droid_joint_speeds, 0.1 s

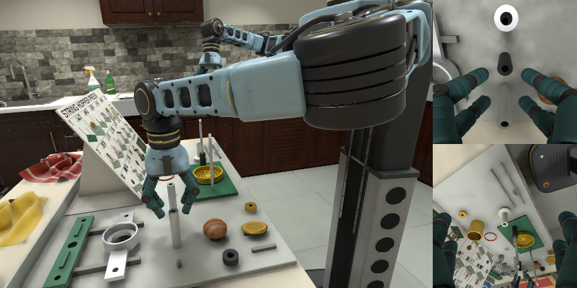R joints 84 88 -70 126 -74 89 60, 378 -293 252, 9 24 -97, -94 35 0, 112, tips 18 -66 131, 19 66 131, -19 66 131, -19 -66 131. L joints 78 52 -90 100 -99 82 -122, 478 229 86, -1 0 -100, -99 -17 1, 34, tips 18 25 131, 19 -25 131, -19 -25 131, -19 25 131. Torso joints 754. Base. Camera 398 680 377, -3 -94 -34, -100 5 -4

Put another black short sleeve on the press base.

[0.00, 0.00, 0.00, 0.00, 0.00, 0.00, 0.00, 0.00, 0.000, 0.000, 0.000, 0.000, 0.000, 0.000, 0.000, 0.000, 0.000, 0.000, 0.000, 0.000, -0.08, -0.03, -0.03, -0.06, -0.06, -0.09, -0.02, 0.70, 0.000, 0.000, 0.000, 0.000, 0.000, 0.000, 0.000, 0.000, 0.000, 0.000, 0.000, 0.000, 0.000, 0.000, 0.000, 0.00]
